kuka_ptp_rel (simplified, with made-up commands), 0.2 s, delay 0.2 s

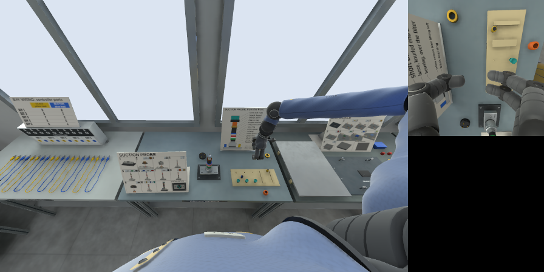R joints 93 63 -124 111 -60 -9 -31, 614 -449 159, 1 2 -100, -97 24 0, 41, tips 0 -33 159, 15 31 160, -15 31 161. Torso joints 931. Base. Head -9 48. Camera 134 -22 945, 66 -10 -75, -16 -99 0

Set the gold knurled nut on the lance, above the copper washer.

PTP_REL {A1 -3.38, A2 0.89, A3 1.95, A4 -5.40, A5 1.35, A6 1.23, A7 -5.39}
GRIP(41.6)
SET_torso({t1 2.3})
